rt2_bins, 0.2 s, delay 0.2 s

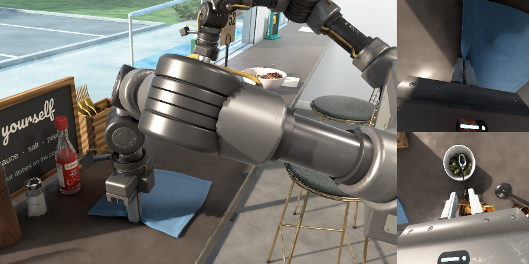R 665 -246 164, 21 4 -98, 14 -99 -1, 26. L 574 278 14, 1 -9 -100, 8 -99 9, 4. Camera 214 798 494, 35 -84 -42, -92 -40 3

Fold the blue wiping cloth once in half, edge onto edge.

0 128 128 128 128 128 128 195 128 122 138 129 128 128 255
